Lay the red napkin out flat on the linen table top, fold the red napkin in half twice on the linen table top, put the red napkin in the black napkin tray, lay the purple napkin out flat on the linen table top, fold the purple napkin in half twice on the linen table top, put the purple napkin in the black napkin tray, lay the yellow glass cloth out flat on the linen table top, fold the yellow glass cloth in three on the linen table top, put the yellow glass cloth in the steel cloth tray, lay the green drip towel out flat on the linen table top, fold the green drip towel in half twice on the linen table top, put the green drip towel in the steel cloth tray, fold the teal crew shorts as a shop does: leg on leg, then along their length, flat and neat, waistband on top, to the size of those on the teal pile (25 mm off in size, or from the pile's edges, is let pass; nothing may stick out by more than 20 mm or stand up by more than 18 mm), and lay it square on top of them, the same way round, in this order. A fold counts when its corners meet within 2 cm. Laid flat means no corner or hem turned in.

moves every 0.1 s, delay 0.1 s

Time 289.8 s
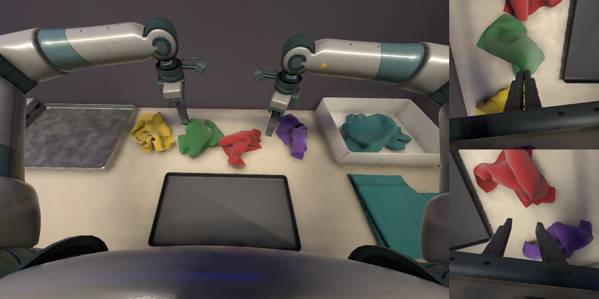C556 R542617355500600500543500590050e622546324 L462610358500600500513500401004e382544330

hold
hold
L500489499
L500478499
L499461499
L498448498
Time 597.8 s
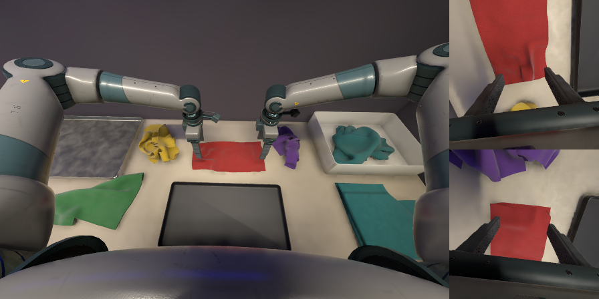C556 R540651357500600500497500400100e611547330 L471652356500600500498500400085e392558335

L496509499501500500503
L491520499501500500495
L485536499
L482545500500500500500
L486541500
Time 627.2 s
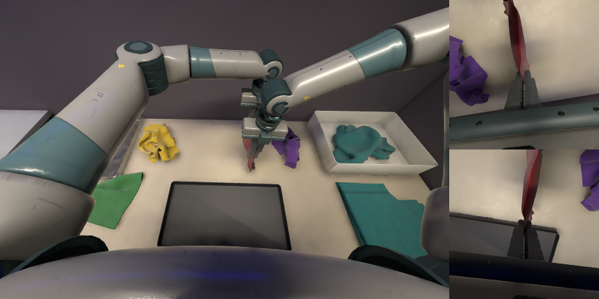C556 R527631335496600501600504497004e605525330 L528631371496600501400496502004e450554346

L502498499
L500499499
hold
hold
hold
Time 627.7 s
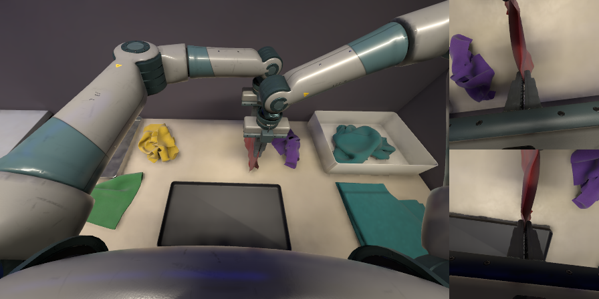C556 R529630335500600500600500497004e604523329 L530630371500600501400500502004e448554346

hold
R498499499
hold
hold
hold
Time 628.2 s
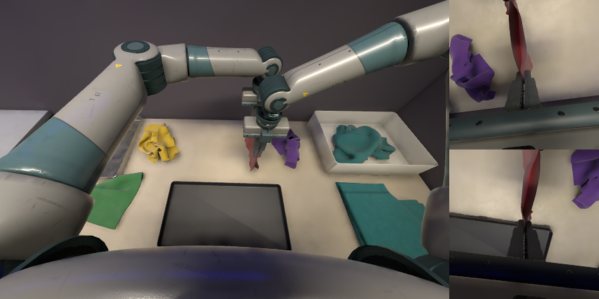C556 R529630335500600500600500497004e604523330 L530630371500600501400500502004e448554346

hold
hold
hold
R495505499500500498500 L496505499500500498500
R491511499500500495500 L491511499500500496500
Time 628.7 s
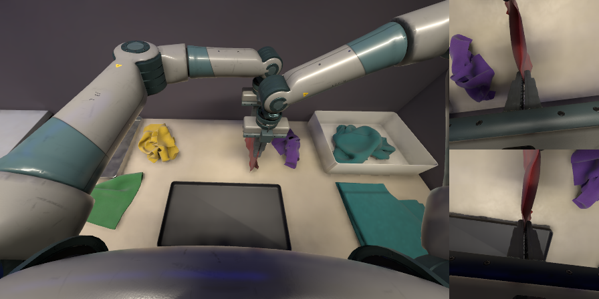C556 R529630335500600500600500497004e604523330 L530630371500600501400500502004e448554346

R484519499500500492500 L483519500500500492500
R477523499500500489500 L476523500500500489500
R470523499500500488500 L470522500499500488500
R466520499500500488500 L466519500499500488500
R464516499500500489500e431512517 L464515500500500488500e443518492
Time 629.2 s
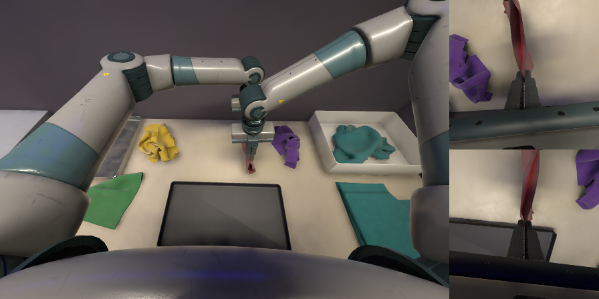C556 R522638335511599499599489497004e587527337 L523638371510599500401510502004e435560346

R463513500500499489500 L463513499500500489500
R462513500500499489500 L462513499500500489500
R463515500500500489500 L463515499499500489500
R464517500500500489500 L464518500499500489500
R465519500500500489500 L465520500500500489500
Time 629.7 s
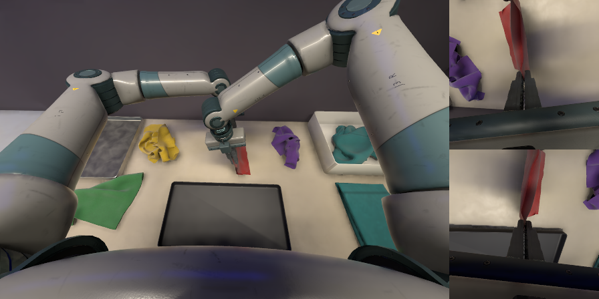C556 R508645335527596499596473498004e560533342 L509645371527596500404527502004e412569341

R466521499500500489500 L466521500500500488500
R467522499501500489500e444535494 L467521500500500488500
R468522500501500490500e452547493 L467521500500500489500e460521476
R468522500500499490500e459557492 L468521500500500489500e474512485
R468522500500500490500e462561488 L468521501500500489500e467518475
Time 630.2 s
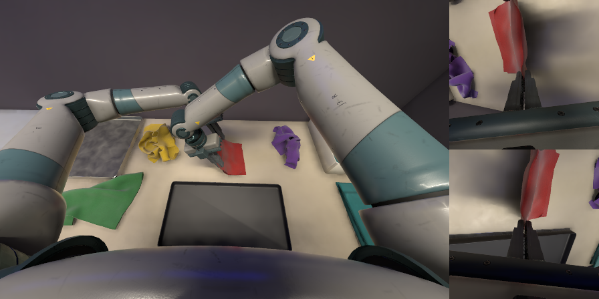C556 R494653335543590498590457497004e536545341 L495653372542591500409542502004e393578332

R468523499500500490500e457557483 L467522500500500489500
R467522499501500490500 L465522499500500490500
R466521500501499491500e451541474 L466520499500500491500
R471517500501499493500e463546476 L471517499500500493500
R478513500501499495500e479551479 L478513499500500495500
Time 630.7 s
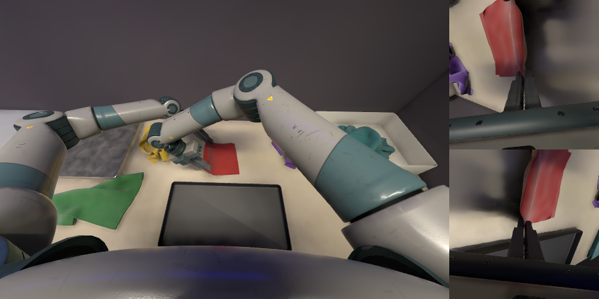C556 R480663336555583498583445498004e518567334 L481663372555584499416555502004e380585321

R489507500 L488507500
R496503500e497524492
L499500499
hold
hold
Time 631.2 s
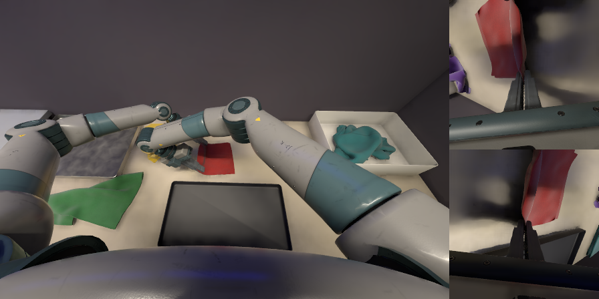C556 R474666336559581498581441498004e513580328 L475666372559581499419559502004e376588317

hold
L501499499
L502499499
R503499499 L503499499
L503499499
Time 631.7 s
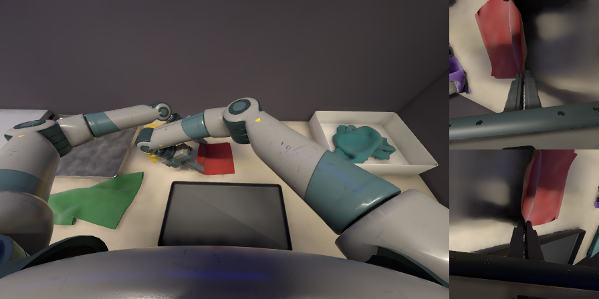C556 R474666336559581499581441498004e513580328 L475666372559581499419559502004e376588317

R503499499 L503499499
hold
hold
hold
R501499499500500500525 L501499499500500500524
hold
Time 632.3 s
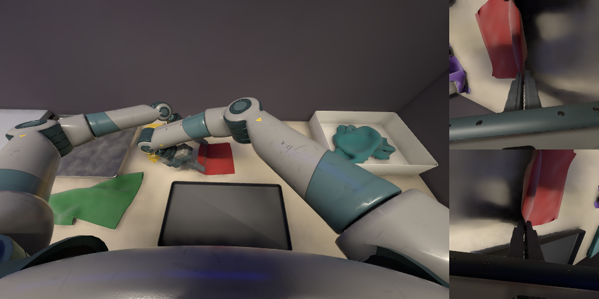C556 R475666336559581499581441498004e514580329 L475666372559581499419559502004e376588317

hold
hold
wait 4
R494498499500500503500 L493498499500500502500
R485496499500500506500 L485496499500500505500
R474493500500500512500 L474493500501500511500
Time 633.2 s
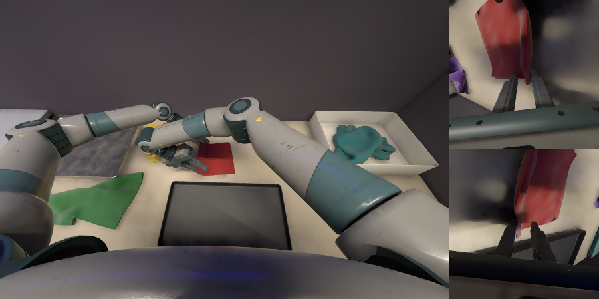C556 R473666336558582499582442498029e514580329 L474666372558582499418558502028e376588317

R466491500501500517500e506495504 L467490500501500517500
R465489500501500521500 L465488500501500522500
R469487501501500523500 L468486500500500524500
R477482500501500524500 L476482500500500525500
R484477500501500524500 L484477500500500525500
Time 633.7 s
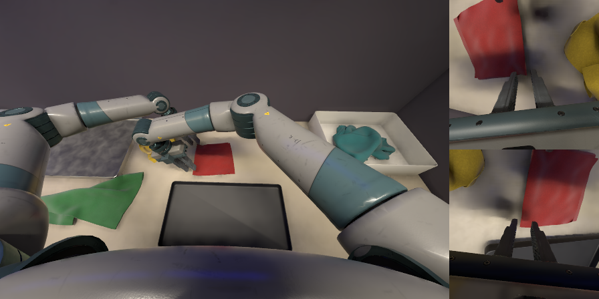C556 R461663336536593499593464498029e518578331 L461662372536593500407536502028e374579319

R492469499500500524500 L492469500501500524500e525466527
R497463500500500523500 L497463499501500523500
R501464499500501519500 L501464499501500519500
R503471498500501514500 L503470498500500514500
R503482498 L502480499500500509500
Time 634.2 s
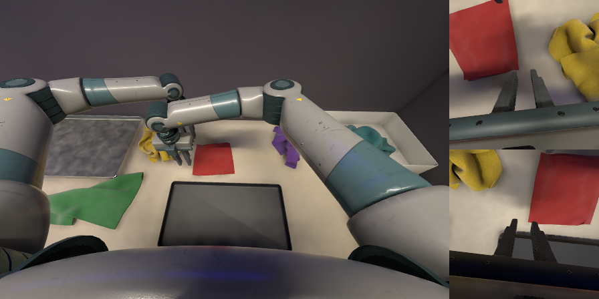C556 R457650336505600500600495497029e536572339 L458650372505600501400505502028e382566328

R501491499
hold
hold
hold
hold
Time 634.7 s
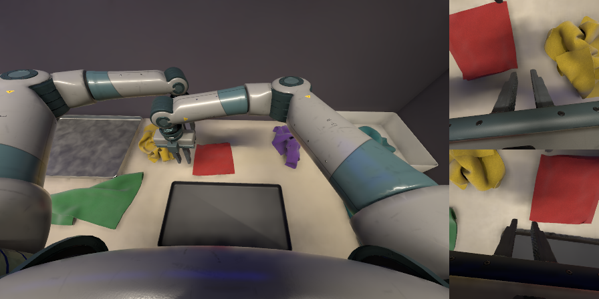C556 R457647336500600500600500497029e542571340 L458646372500600500400500503028e386562331

hold
R508499498500503500500
R515500498500508500505
R526501498500514500500
R534501498500519500500
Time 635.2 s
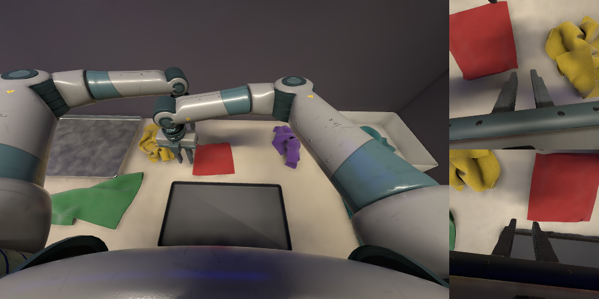C556 R460647336500600500600500492034e544571340 L458646372500600500400500503028e386562331

R540502498500522500500
R543504498500523500500
R545506498500524500500
R546507498500524500500
R547511497500524500500
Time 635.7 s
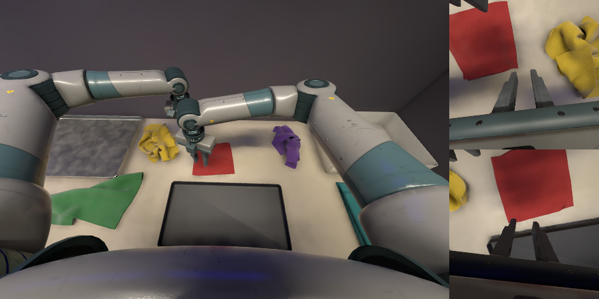C556 R476649336500600500592500461034e559573341 L458646372500600500400500503028e386562331

R548516497500523500500
R549523496500523500500
R549526497500523500500
R543525497500520500500
R534520497500516500500
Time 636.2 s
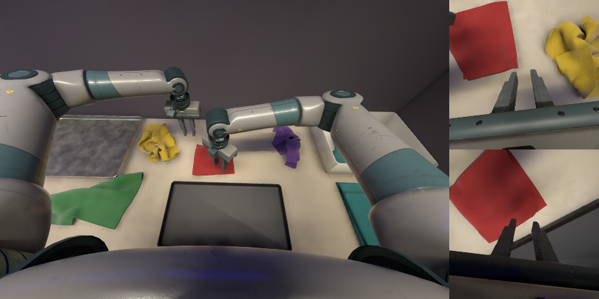C556 R496657335500600500574500433034e578579338 L458646372500600500400500503028e386562331

R521512498
R511506498
R504501499500502499500
R501500499
hold
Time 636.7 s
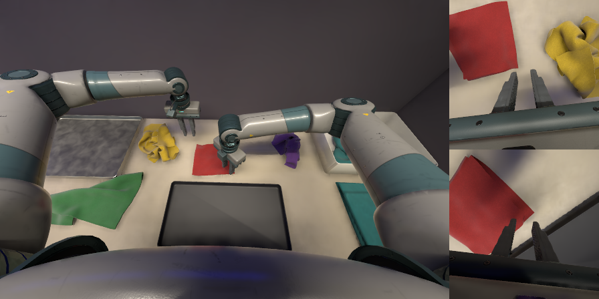C556 R503661335500600500566500425034e587583335 L458646372500600500400500503028e386562331

hold
R501508499500500500495
R500516499500500500488
R500523499
R500524499
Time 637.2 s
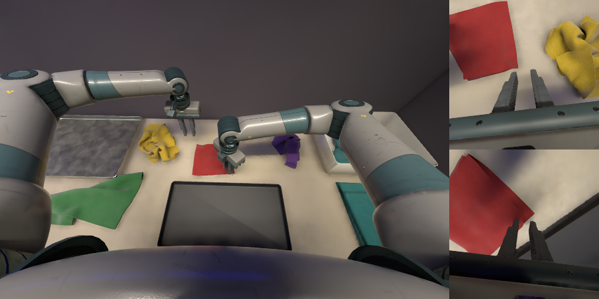C556 R503665335501600500566500425022e586584335 L458646372500600500400500503028e386562331

R501517499
hold
hold
hold
hold
R500499499500500500493
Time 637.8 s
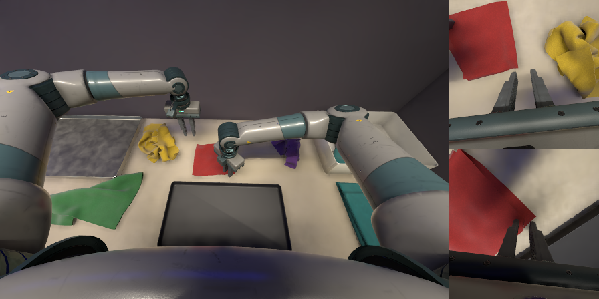C556 R503670335501600500566500425022e586588333 L458646372500600500400500503028e386562331

hold
hold
hold
R501499499500500501494
hold
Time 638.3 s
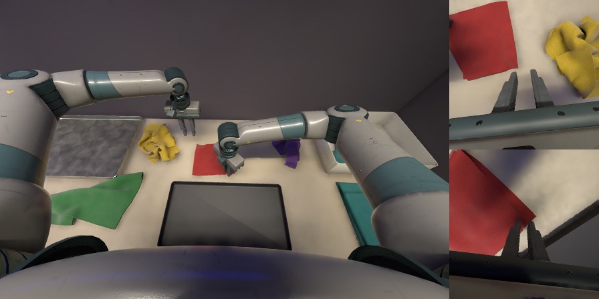C556 R503670335501600500566499425007e586588333 L458646372500600500400500503028e386562331

hold
hold
R500499499500500500493
hold
hold
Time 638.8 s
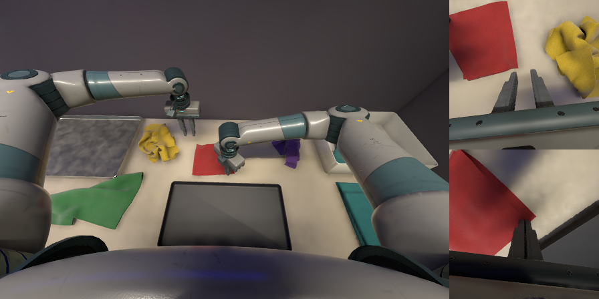C556 R503670335500600500566500425002e586588333 L458646372500600500400500503028e386562331

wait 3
R502498499
R504497499
R507497500
R510497500
R511498500
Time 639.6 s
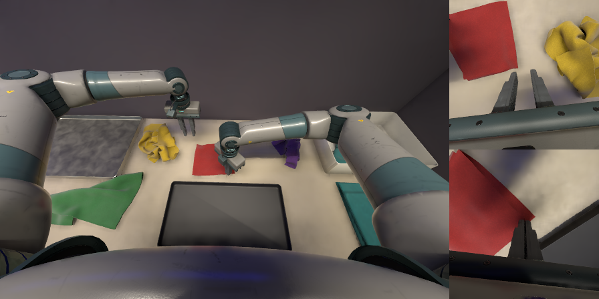C556 R504670335500600500566500425002e587588333 L458646372500600500400500503028e386562331

R512499500
R511499500
R509500500
hold
hold
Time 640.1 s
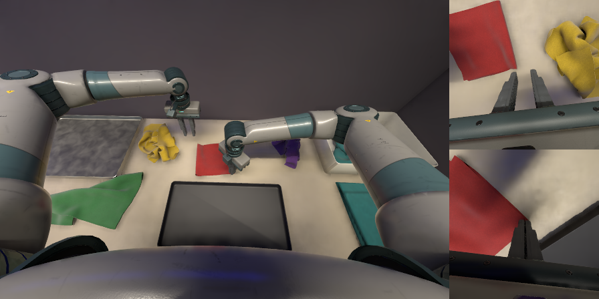C556 R508669336500600500566500425002e591587332 L458646372500600500400500503028e386562331

hold
hold
hold
R501499499500500500514
R502500497500499500515
R504500496
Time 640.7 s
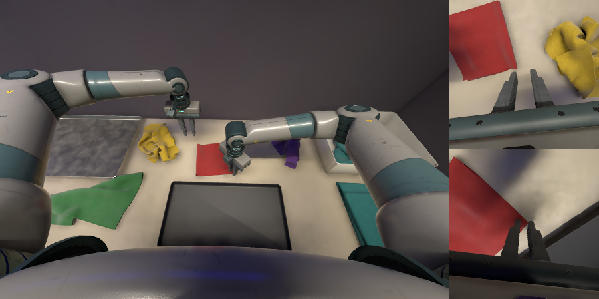C556 R508669336500600500566500425017e592587332 L458646372500600500400500503028e386562331

R505501494501497500500
R506501494501493500500
R507501495500488500503
R508500496500484500500
R508500497500482500500
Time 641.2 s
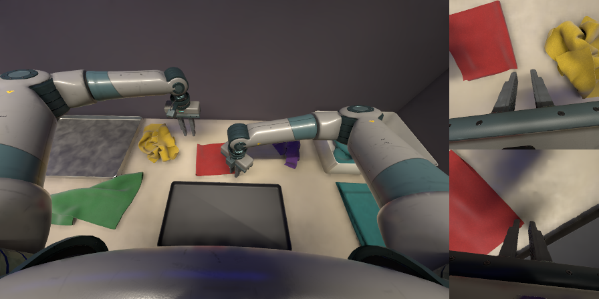C556 R510670334500600500573500431020e593587331 L458646373500600500400500503028e386562331

R507501497500480500500
R505501498500478500500
R504500500500477500500
R503499501500477500500
R503500502500478500500
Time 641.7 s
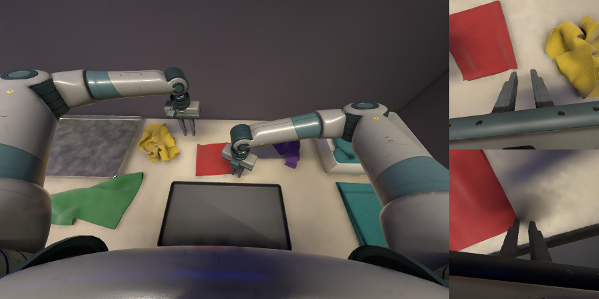C556 R513671333500600500590500456020e595584332 L458646373500600500400500503028e386562331

R503500503500478500500
R502499504500478500500
R501499505500478500500
R501499504500481500500
R501499503500485500500
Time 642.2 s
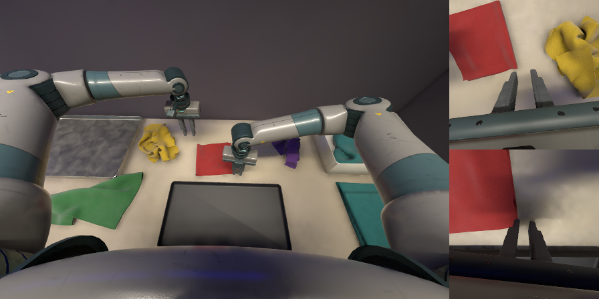C556 R513671335500600500599500486020e595581333 L458646372500600500400500503028e386562331

R500499502500491500500
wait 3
R501499499
hold
hold
R500501499
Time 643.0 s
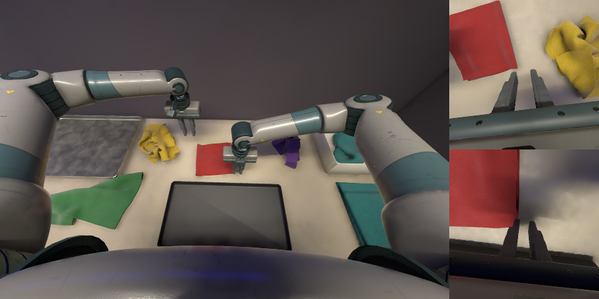C556 R513671336500600500600500497020e595579333 L458646372500600500400500503028e386562331

R500502499
R499503499
R497503499
R495503499
R494502499
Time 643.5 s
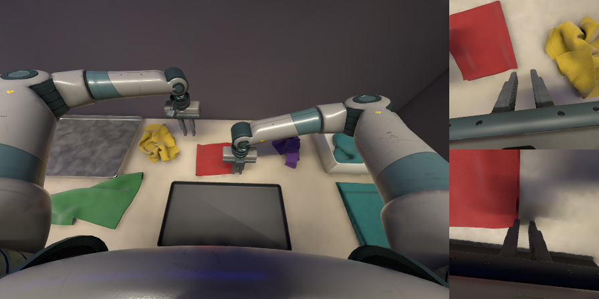C556 R513671336500600500600500497019e594580334 L458646373500600500400500503028e386562331

R494502499
R494502499
R493502499
R494502498
R495502498
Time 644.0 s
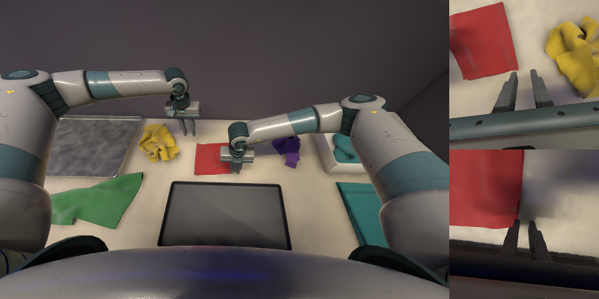C556 R510671337500600500600500497019e592580334 L458646373500600500400500503028e386562331

R497502498
hold
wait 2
R499498499500498500500
R499493499500496500500
R500485498500494500500
